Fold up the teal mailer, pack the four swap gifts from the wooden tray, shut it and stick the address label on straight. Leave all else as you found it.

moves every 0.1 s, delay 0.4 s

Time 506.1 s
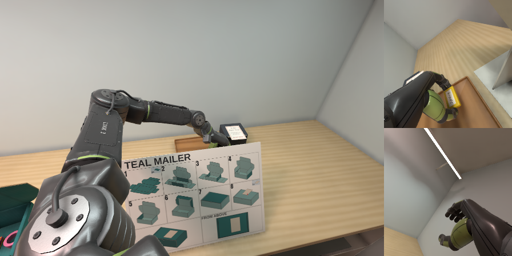C536 R624558228514543589507410542044t514517624i521577625m504577625r488577622l473580609e570544121 L526637384501600493402500478050t515486624i523421625m507421625r490457556l478458551e441558349 E549536

L481462504501491501500
L481462501500491501500
L483462498501492501500
L485464496501493501500
L486465495501493501500
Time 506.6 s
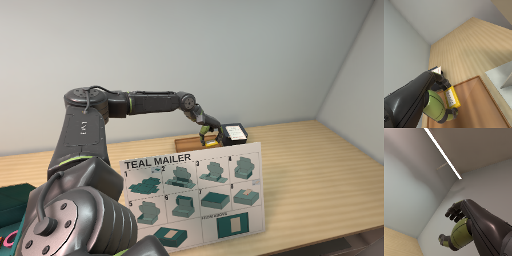C536 R624558228514543589507410542044t514517624i521577625m504577625r488577622l473580609e570544121 L516617390503600495408500461050t515486624i523421625m507421625r490457556l478458551e430555345 E549536

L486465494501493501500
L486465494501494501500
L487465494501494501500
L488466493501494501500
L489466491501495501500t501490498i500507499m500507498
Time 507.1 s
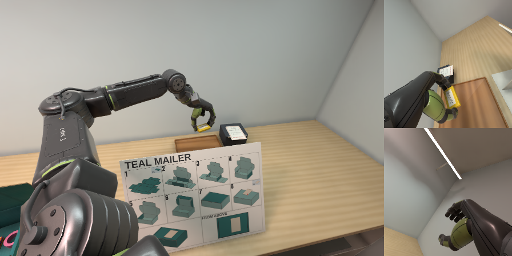C536 R624558228514543589507410542044t514517624i521577625m504577625r488577622l473580609e570544121 L507598390502600497415500448050t515486624i523421625m507421625r490457556l478458551e421556340 E549536

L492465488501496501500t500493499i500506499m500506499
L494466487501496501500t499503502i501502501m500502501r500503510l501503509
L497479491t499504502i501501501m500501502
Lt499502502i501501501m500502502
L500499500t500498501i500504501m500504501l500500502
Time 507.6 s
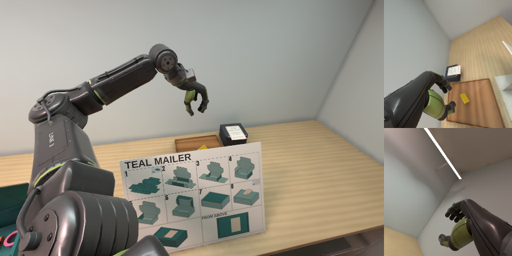C536 R624558228514543589507410542044t514517624i521577625m504577625r488577622l473580609e570544121 L501581387501600499421500439029t516472623i523428625m506428624r490457556l478458551e418556338 E549536

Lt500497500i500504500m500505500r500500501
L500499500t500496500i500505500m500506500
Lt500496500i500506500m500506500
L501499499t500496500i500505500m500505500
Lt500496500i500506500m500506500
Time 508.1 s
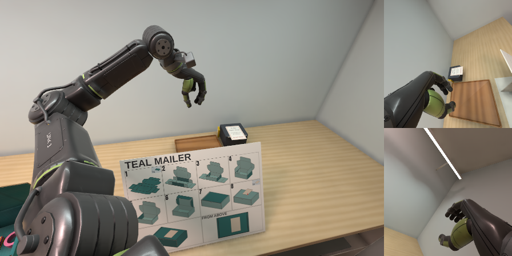C536 R624558228514543589507410542044t514517624i521577625m504577625r488577622l473580609e570544121 L499570383500600500424500435022t515471624i524434625m506434626r490460566l479461560e419555338 E549536

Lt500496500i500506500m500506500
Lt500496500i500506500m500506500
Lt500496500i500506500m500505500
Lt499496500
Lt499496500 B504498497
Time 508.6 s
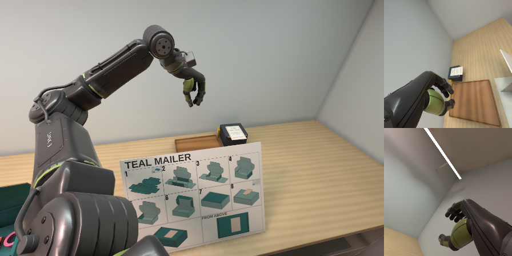C536 R624558228514543589507410542044t514517624i521577625m504577625r488577622l473580609e570544121 L499570383500600500424500435010t515466624i524441626m506442626r490460566l479461560e419555338 E549536

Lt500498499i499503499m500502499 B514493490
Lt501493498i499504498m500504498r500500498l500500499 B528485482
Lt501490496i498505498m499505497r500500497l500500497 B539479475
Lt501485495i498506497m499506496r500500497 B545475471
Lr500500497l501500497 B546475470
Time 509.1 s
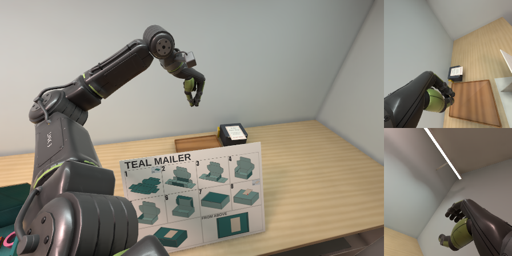C536 R624558228514543589507410542044t514517624i521577625m504577625r488577622l473580609e571544121 L499570383500600500424500435000t515460625i524449626m506449626r490460566l479461560e420555338 E549536

Lr500500497l501499498 B540478474
Lt502488495r500500497l501499498 B530484481
Lr500500497l500500498 B515492490
Ll500500498
Lr500499497l500500498
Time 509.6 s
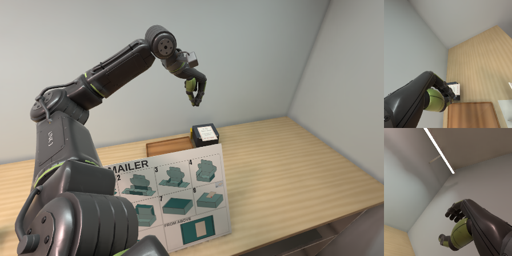C536 R625559228514543589507410542044t514517624i521577625m504577625r488577622l473580609e569544120 L500570382500600500424500435000t515457624i524450625m506450625r490460563l479461557e418554338 E549536

Ll500499498
hold
Lr499499499l500499499
Ll500499499
Lr500499499
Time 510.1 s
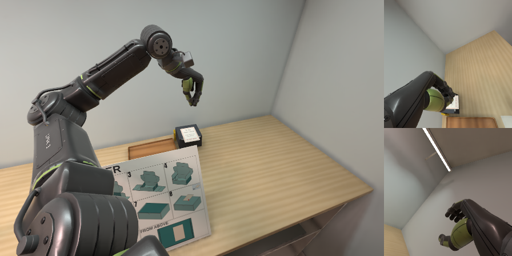C536 R623557227514542590506409542044t515517624i521577625m504577625r488577622l473580609e569543120 L498569382501600501424501435000t515457623i524450625m506450625r490460559l479460553e418556338 E549536

Lr500499499l500499499
Lr500498499
Lm500504498
Lt501491497i499503499
Lt500506502i501488503m499509489r500500501
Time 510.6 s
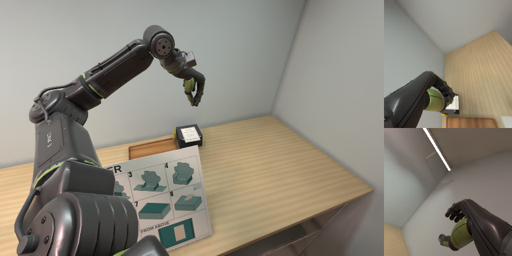C536 R624558228514543589507410542044t514517624i521577625m504577625r488577622l473580609e569544121 L499570383500600500424500435000t515457623i524450625m506450625r490459557l478459551e418555338 E549536

Lt500524504i498465504m498514473r500501502l500501501
Lt498541502i495455501m500509458r500502506l501502503
Lt498546498i494463497m502498463r500502508l501503505
Lt500533496i495478495m501494480r500501504l500501504
Lt501518496i495488496r500500502l500501503
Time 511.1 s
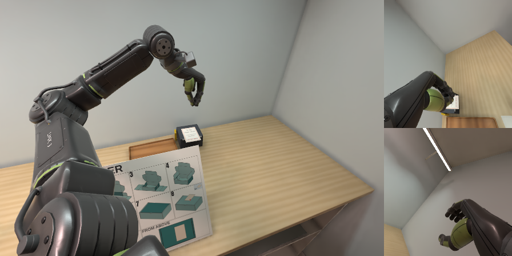C536 R624558228514543589507410542044t514517624i521577625m504577625r488577622l473580609e570544121 L499570383500600500424500435000t515457624i524449625m506450625r490457556l478458551e419555338 E549536

Lm500499497r500500502
Ll500500502
Lr500500502l500500502
Lr500501501
Ll501500502
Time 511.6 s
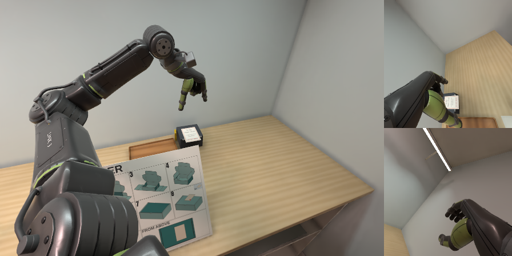C536 R624558228514543589507410542044t514517624i521577625m504577625r488577622l473580609e570544121 L499570383500600500424500435066t515509624i517400626m507457577r490459563l478461556e419555338 E549536

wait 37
L496501505500497499500t500493502i500505501
L493503511500493499500t500489502i500511501
L491504513500492499500i500511500
L490504513500492498500t500491500i500508499
L490504513500492498500t500491495i500509490
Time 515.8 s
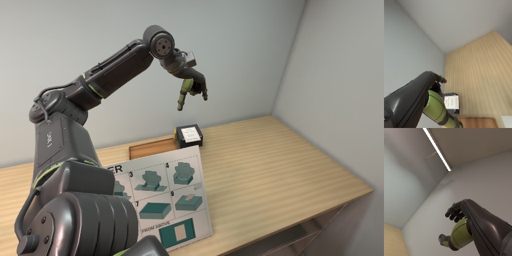C536 R624558228514543589507410542044t514517624i521577625m504577625r488577622l473580609e570544121 L499570383500600500424500435070t515512623i515396624m507457574r490460566l479461560e419555338 E549536

L491504512500493498500t500490490i500509488
L491504512500493498500t501488483i501510484
L491504512500493499500t501490486i500502492
L495503507500495500500t500495492i500503495
Lt499499500i500501500
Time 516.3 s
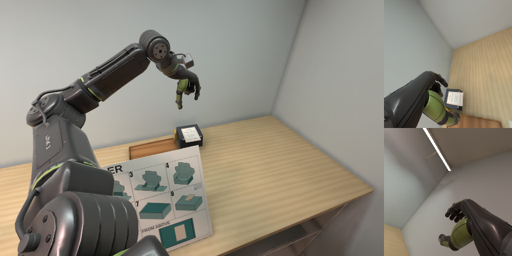C536 R624558228514543589507410542044t514517624i521577625m504577625r488577622l473580609e570544121 L495572389503600500434502425047t515497624i515413624m507457574r490460566l479461560e417557337 E549536

L500499499501500500500t500496499i501505497m500500498r500499499l500500499
Lt500498499i500501500m500499500r500499500l499500500
Lt501497498i500501500l500500499
Lt501501503i500496506m499500504
Lt502509513i501488514m499498520l501500500
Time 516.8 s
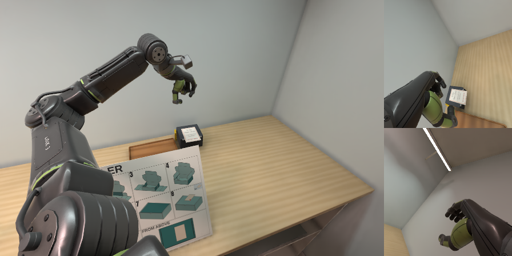C536 R624558228514543589507410542044t514517624i521577625m504577625r488577622l473580609e570544121 L492574394505600500441503419029t516484608i516423609m507457574r490460566l479461560e417557337 E549536

L500499500t499519517i504477515m498478542r500501500
Lt496526512i505476509m500445545l500500501
Lt498521504i505487503m501447529
Lt500512499i504497500m502465508
Lt501505499i503499500m501483500
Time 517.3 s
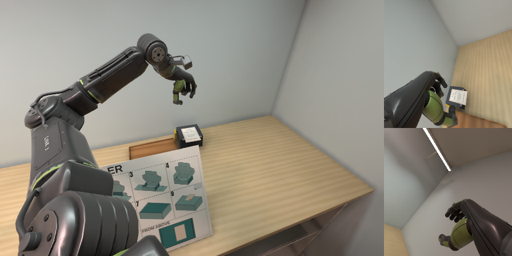C536 R624558228514543589507410542044t514517624i521577625m504577625r488577622l473580609e570544121 L492574394505600501441504419036t518486616i516415619m506457587r490459566l479461559e416558336 E549536

hold
hold
hold
L498503504500498499500t500495502i500505501m500504500
L496507508500496497500t500490502i500511501m500510500
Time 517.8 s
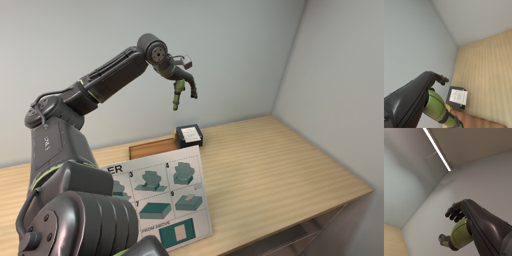C536 R624558228514543589507410542044t514517624i521577625m504577625r488577622l473580609e570544121 L492574394505600501441504419096t515512623i523397625m506397626r490460566l479461560e416558336 E549536

L494508510500495497500t500488501i500513501m500511500
L494508511500495497500t500488501i500511500m500511500
L495508511501495497500t500492500i500510500m500512500
L495508511501495497500i500510500m500512500
L495508510500494497500t500498498i500510500m500512500
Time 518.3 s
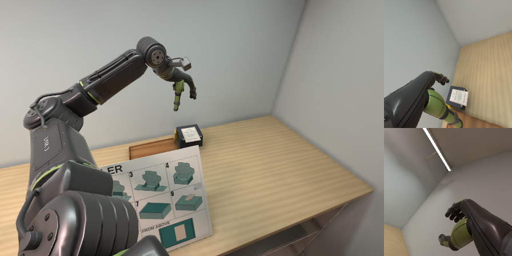C536 R624558228514543589507410542044t514517624i521577625m504577625r488577622l473580609e570544121 L490576397507600501444505417089t515506624i524404626m506401626r490460566l479461560e416558336 E549536

L496507509500495498500t500493499i500504500m500505500
L497504506501497499500t500490500i500505500m500505500
Lt500489500m500504500
Lt500498500i500504499m500504499
Lt500498500i500501500m500502500
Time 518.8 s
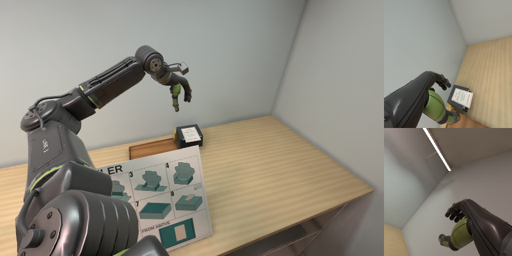C536 R624558228514543589507410542044t514517624i521577625m504577625r488577622l473580609e570544121 L488581403513599502453508412060t515495625i524420626m506419626r490460566l479461560e414560335 E549536

Lt500498500i500502500m500502500
L500501501500499500500i500499500m501500500
L499505506500496499500t500495499i500502499m500502499l500500499
L497510512500491498500t500499500i500499500m500499500l501500500
L494516517501487498500l501500500
L492521522503484498500l500500501
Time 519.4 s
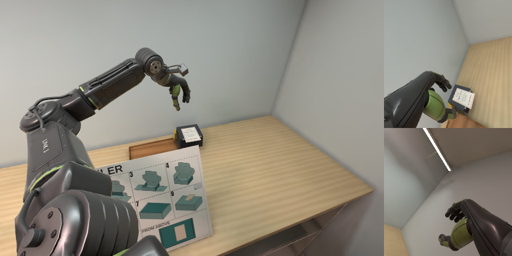C536 R624558228514543589507410542044t514517624i521577625m504577625r488577622l473580609e570544121 L487582404513599503455509411046t515485625i523424626m506424625r490460566l479461560e414560335 E549536

L491525526504482497500
L489528527506481495500
L487530527507481495500
L485532525508483494500
L486532522509486494500
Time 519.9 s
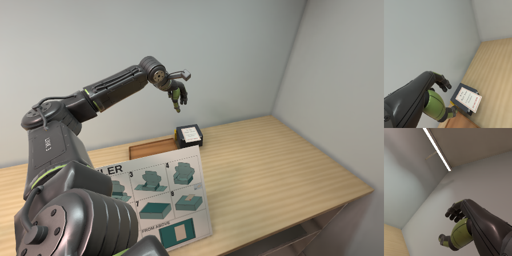C536 R624558228514543589507410542044t514517624i521577625m504577625r488577622l473580609e570544121 L485589412515599508472511405044t515483625i524424626m506424625r490460566l479461559e415560335 E549536

L487533517508489494500
L489532513507492493500
L491531508506495493500
L492529503505498494500
L493527499503499495500
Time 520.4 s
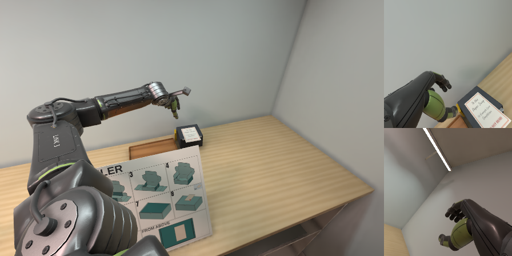C536 R624558228514543589507410542044t514517624i521577625m504577625r488577622l473580609e570544121 L478606427520595525506525403044t515483625i524424626m506424625r490460566l479461560e416561336 E549536

L494523497501500496500
L496518496500501496500
L497513497499501497500
L498507498
hold
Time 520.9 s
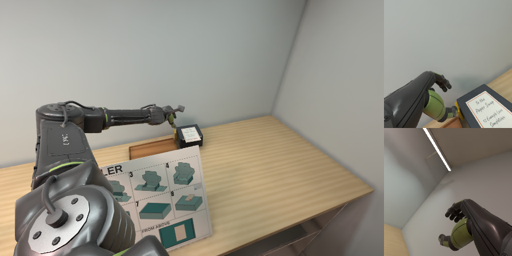C536 R624558228514543589507410542044t514517624i521577625m504577625r488577622l473580609e570544121 L474622431527589536516532407044t515483625i524424626m506424625r490460566l479461560e417562337 E549536

hold
L500499499
hold
L500500500
L502504504501500501500
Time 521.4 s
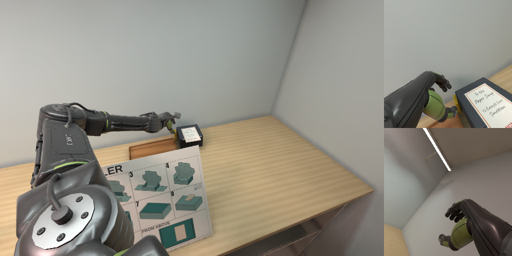C536 R624558228514543589507410542044t514517624i521577625m504577625r488577622l473580609e570544121 L473630430532588535517531406044t515483625i524424626m506424625r490460566l479461560e418562337 E549536

L504509508502501502500
L504511509502501503500
L503510507
L502509505501500501500
L501509503
L501508501
L501508500
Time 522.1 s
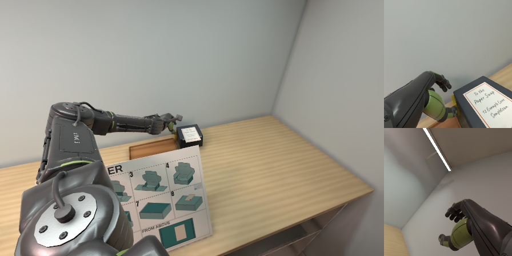C536 R624558228514543589507410542044t514517624i521577625m504577625r488577622l473580609e570544121 L474633433530588536515533407044t515483625i524424626m506424625r490460566l479461560e422563340 E549536

L501507501
L501506500
L500503499
hold
hold
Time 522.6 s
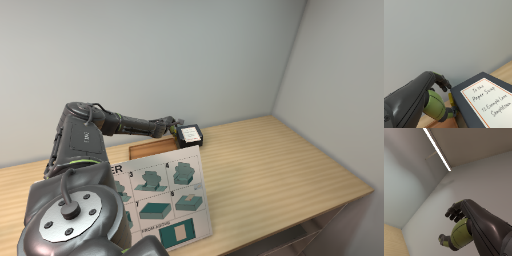C536 R624558228514543589507410542044t514517624i521577625m504577625r488577622l473580609e570544121 L475639435529588537515534407044t515483625i524424626m506424625r490460566l479461560e426564343 E549536

hold
hold
hold
L499499500
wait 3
L499502500
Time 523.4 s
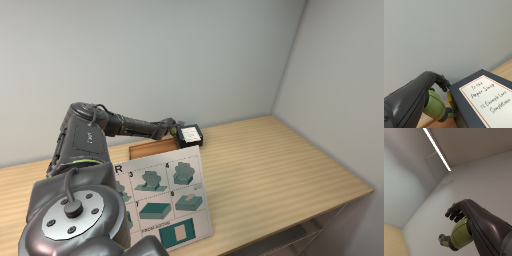C536 R624558228514543589507410542044t514517624i521577625m504577625r488577622l473580609e570544121 L475641435529588537515534407044t515483625i524424626m506424625r490460566l479461560e427565343 E549536

L499505500
L499507500
L499507499
L499505499
L500503499
L500501499
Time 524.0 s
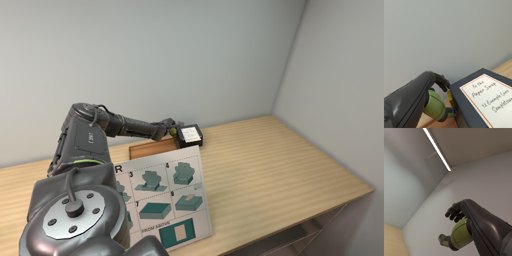C536 R624558228514543589507410542044t514517624i521577625m504577625r488577622l473580609e570544121 L474642436529588537515534407044t515483625i524424626m506424625r490460566l479461560e428566344 E549536

hold
hold
L500499500500501500500t500499500i500501500m500501500
L500499500500502500500t500494499i500503499m500502499l500500499
L500499500500502500500t500495500i500505500m500505500
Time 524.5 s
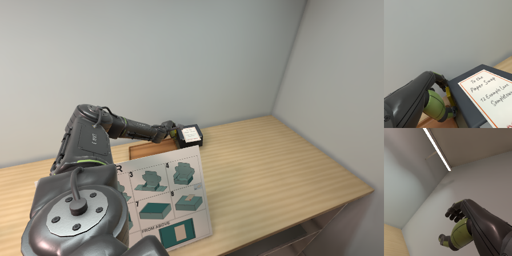C536 R624558228514543589507410542044t514517624i521577625m504577625r488577622l473580609e570544121 L474645435529588537515534407044t515483625i524424626m506424625r490460566l479461560e429567344 E549536

L500499500t500495500i500505500
L500499500500501500500t500501500i500499500m500504500
Lt500497500i500501500m500500499
Lt500493498i500503499m500501499r500499498l500500498
Lt500494499i500503500m500500499r500500497l501500497
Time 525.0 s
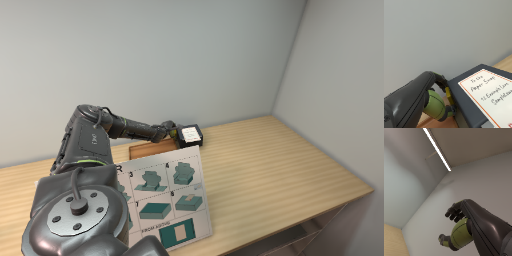C536 R624558228514543589507410542044t514517624i521577625m504577625r488577622l473580609e570544121 L474646436530588536513534407038t515479624i524426625m506426625r490460566l479461559e429567344 E549536

Li500504499m500501500r500500497
Lr500500497l501499498
Lt501497500l500499498
Li499503500m500501500r500499498
hold
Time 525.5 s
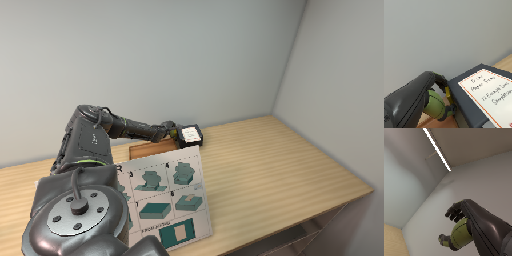C536 R624558228514543589507410542044t514517624i521577625m504577625r488577622l473580609e570544121 L474646436530588536512534407035t515477624i524427625m506428624r490460564l479461557e429567344 E549536

Lt501495499m500501500r500499499l500500499
hold
L500496499
L500493499
L500490499
L500489499
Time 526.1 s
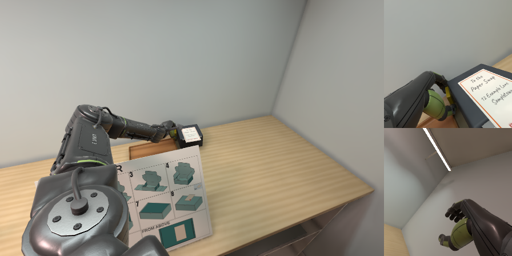C536 R624558228514543589507410542044t514517624i521577625m504577625r488577622l473580609e570544121 L474646436530588536512534407034t515477624i524427625m506429625r490459560l479460554e429567344 E549536

L498488499
L496488498
L494490495500500503500t500497500i500503500m500502500
L492494492500500505500
L491496492500500505500
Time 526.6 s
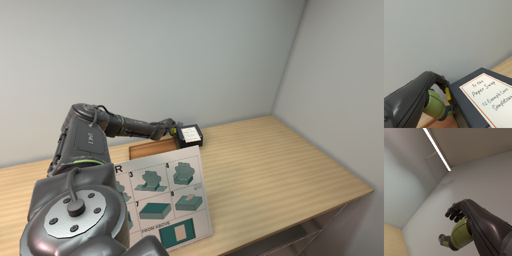C536 R624558228514543589507410542044t514517624i521577625m504577625r488577622l473580609e570544121 L474642436530588536512534407033t516476624i523428625m506429625r490459560l479460554e428566343 E549536

L490497491499500506500t500495499i500503499m500503499
L491498489498500509500
L491498488498500511500
L492499487498500512500
L492500487499500513500
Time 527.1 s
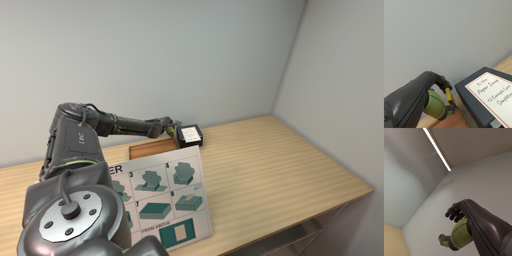C536 R624558228514543589507410542044t514517624i521577625m504577625r488577622l473580609e570544121 L470639433525590536510535407032t515476624i524429626m506430625r490459560l479460554e423564341 E549536

L492500487499500513500
L491501487498500512500
L492501487498500512500
L494502487498500513500
L495503486498500513500
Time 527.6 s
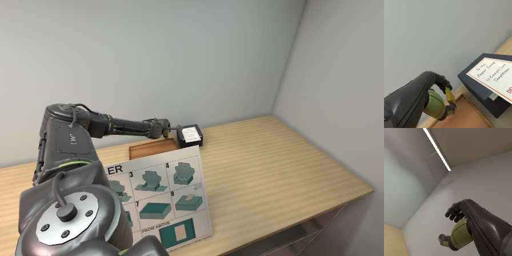C536 R624558228514543589507410542044t514517624i521577625m504577625r488577622l473580609e570544121 L464639426503594533502533406031t515476624i524429625m506431624r490459560l479460554e419563338 E549536

L495504485498500514500
L495505485498501514500
L496506485498500514500
L497506487498500515500
L498506490498500514500t502495499i499504499m500501500
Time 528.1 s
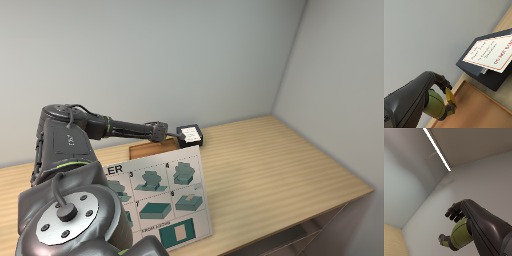C536 R624558228514543589507410542044t514517624i521577625m504577625r488577622l473580609e570544121 L460640419480593530495529404031t515476624i524429625m506431624r490459560l479460554e418563337 E549536

L498505494499500509500
L498504497500500505500
L499504498500500503500
L499503498
L499502498
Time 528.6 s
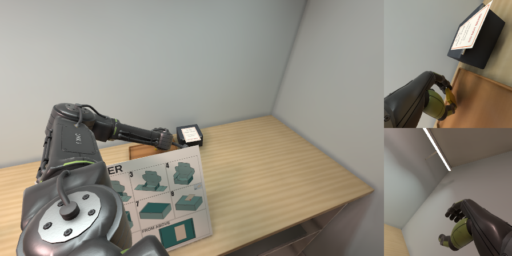C536 R624558228514543589507410542044t514517624i521577625m504577625r488577622l473580609e570544121 L457644412457586527488524404031t515476624i524429625m506431624r490459560l479460554e421563340 E549536

hold
hold
hold
L500499500500500501500
Lt500496500
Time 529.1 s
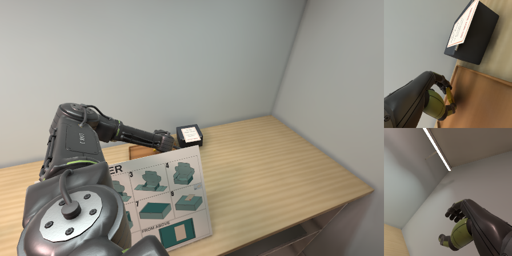C536 R624558228514543589507410542044t514517624i521577625m504577625r488577622l473580609e570544121 L456646411454585527487523404031t516475624i524428625m506431624r490459560l479460554e423564341 E549536

L500501499500500502500
L500503499500500503500t500497500i499503500
Lt501499500i500501500
L500501500t501500500i500499500m500499500
Lt501502500i500497500m500497500
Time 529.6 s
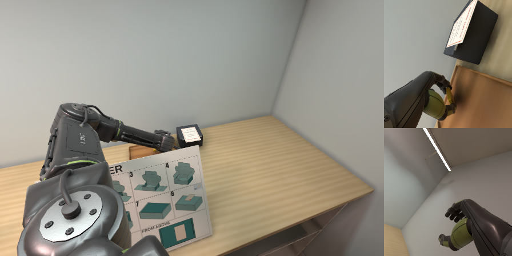C536 R624558228514543589507410542044t514517624i521577625m504577625r488577622l473580609e570544121 L456646411453584526487523404031t516476624i524429625m506431624r490459560l479460554e423564341 E549536

L500498499t500500499i500500499m500499500
L500496499500500498500t500502499i500499500m500498500
L500494500500499496500t500506500i500495500m500494500r500500502l500500502
L498493500498498492500t499517501i500484501m500483501l500501503
L497493500495496488500t499507500i500496500m500493500l500501504
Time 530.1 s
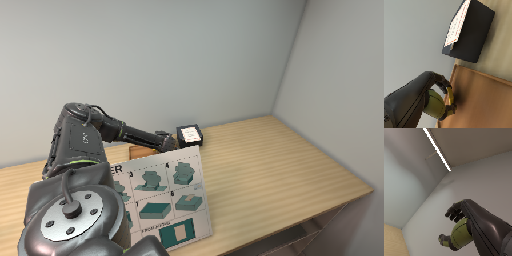C536 R624558228514543589507410542044t514517624i521577625m504577625r488577622l473580609e570544121 L456647411451583526486522404033t516477625i524427625m506430624r490459560l479460554e425564342 E549536

L497494499494495486500t499512500i500490500m500488500r500500502
L497494499494495486500t500504500i500497500m500496500
L497494500494495487500t500509500i500492500m500492500r500500502l501500502
L497495500494495487500t500505500r500500502
L497495499494495486500t500505500i500495500m500495500l500500501
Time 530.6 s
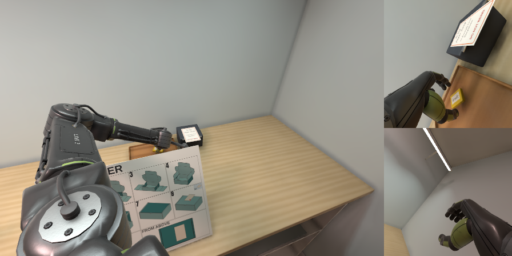C536 R624558228514543589507410542044t514517624i521577625m504577625r488577622l473580609e570544121 L456644411462590520493519402056t515488624i524417626m506418625r490459562l478461557e420563339 E549536

L497495499494495486500t500505500i500496500m500495500r500501501
L497495500494494487500t500503500r500501501
L498495499495495488500
L498496499497497492500
hold
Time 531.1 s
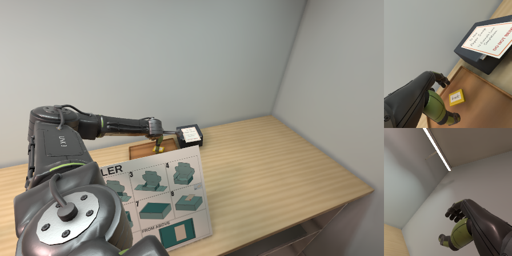C536 R624558228514543589507410542044t514517624i521577625m504577625r488577622l473580609e570544121 L455642410486599507507508401075t515498625i524408626m506408625r490459565l479461560e414562335 E549536

hold
hold
hold
hold
hold
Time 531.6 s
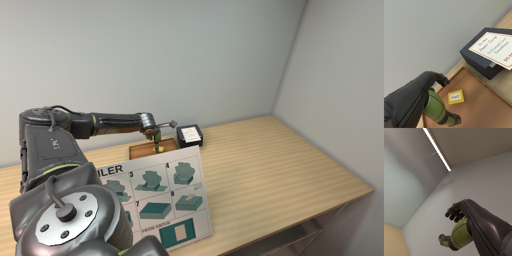C536 R624558228514543589507410542044t514517624i521577625m504577625r488577622l473580609e570544121 L455641410500600500513500401080t515501625i524406626m506406625r490460566l478461560e411562332 E549536

L501500500
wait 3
Lt500501500i499499500m500501500
Lt500503500i497496500m499512499
Lt500507499i495492499m499539482
Lt500509499i493491498m499546463
Lt500509499i494493498m500532457
Li498496499m500512470
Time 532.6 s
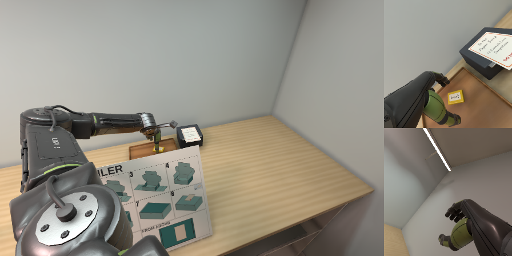C536 R624558228514543589507410542044t514517624i521577625m504577625r488577622l473580609e570544121 L455641410500600500513500401080t515501625i523406626m506406625r490460566l478461560e412562332 E549536

Li499498500m501504486
Lm501502494
hold
L500500500500503500500t500491501i499505501
L500503502500508500500i499505501
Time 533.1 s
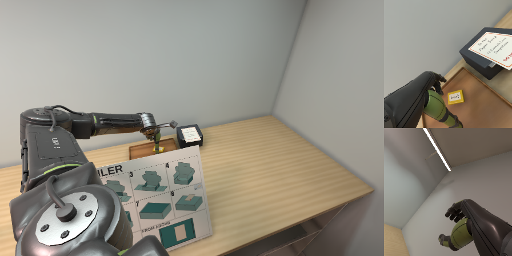C536 R624558228514543589507410542044t514517624i521577625m504577625r488577622l473580609e570544121 L455641410500600500513500401073t515512623i516394624m505455579r490460566l478461560e412562332 E549536

L500506503500511500500t500486500i499512500
L500507503500511500500t500488495i500508499
L500507503500511500500t500487488
L500507502500512500500t501487484i500508488
L500507501501510500500t500493490i501512482
